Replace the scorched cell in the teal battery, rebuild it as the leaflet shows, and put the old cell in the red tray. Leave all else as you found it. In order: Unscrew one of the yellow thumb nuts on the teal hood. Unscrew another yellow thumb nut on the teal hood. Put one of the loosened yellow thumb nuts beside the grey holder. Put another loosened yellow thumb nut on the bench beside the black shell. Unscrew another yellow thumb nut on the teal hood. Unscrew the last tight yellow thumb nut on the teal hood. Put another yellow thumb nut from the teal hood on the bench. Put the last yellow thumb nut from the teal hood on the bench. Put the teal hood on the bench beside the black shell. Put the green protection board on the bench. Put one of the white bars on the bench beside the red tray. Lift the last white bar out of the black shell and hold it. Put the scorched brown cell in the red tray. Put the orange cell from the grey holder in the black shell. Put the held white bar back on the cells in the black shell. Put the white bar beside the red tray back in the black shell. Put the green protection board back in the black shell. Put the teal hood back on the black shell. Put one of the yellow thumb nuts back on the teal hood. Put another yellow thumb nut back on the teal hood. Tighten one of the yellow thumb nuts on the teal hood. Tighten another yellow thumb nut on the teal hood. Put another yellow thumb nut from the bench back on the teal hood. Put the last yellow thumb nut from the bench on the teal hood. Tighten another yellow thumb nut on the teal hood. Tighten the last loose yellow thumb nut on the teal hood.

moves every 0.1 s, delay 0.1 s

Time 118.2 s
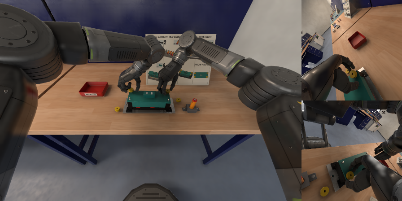C545 R521579348499600499418499443034t515522625i524571625m506571625r490541564l479539558e579541300 L476580350499600501600501496038t515481624i524429625m506428625r490459564l478460559e445514296 E500536

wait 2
Lt499497500i500502500m500503500
Lt499496500i500503500m500505500
L499499498
Lt500496500i500503500m500505500
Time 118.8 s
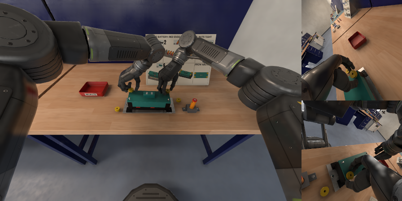C545 R521579348499600499418499443034t515522625i524571625m506571625r490540566l479539559e579541300 L476580350499600501600501496031t515476624i523431625m506431625r490459565l479461559e445514296 E500536

Lt500496500i500503500m500505500
Lm500505500
Lt500496500i500503500m500505500
Lt500499500i500503500m500499500
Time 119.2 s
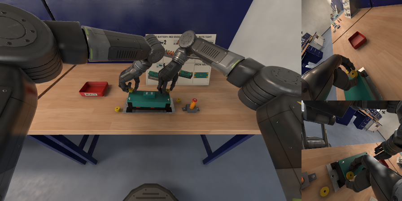C545 R521579348499600499418499443034t515522625i524571625m506571625r490540566l479539559e579541300 L476580349499600501600501496022t515472624i524434625m506437625r490459565l479461559e445514296 E500536

L500498498t500501500i500503501m500499500
L501498498t500496499i500501500m500503499
L502498498t501487497i499504499m500508498r500500498l500500498
L502499498r500500497
L500500498t501488497i499507498m499508497l501500497
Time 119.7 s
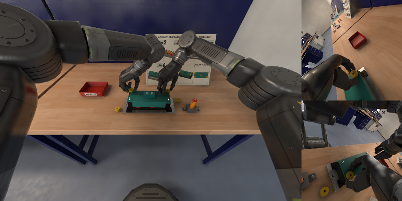C545 R521579348499600499418499443034t515522625i524571625m506571625r490540566l479539559e579541300 L477580349499600501600501496019t515470624i524435626m507437626r490459565l479461559e445514296 E500536

L499502499t501487496i499508497m499509496r500500497
L498503499t501485495i499509497m499510496r500500497l501499498
L498504499t501483494i498509497m500510496l500500498
L498505499t502481494m500510496r500500497l500500498
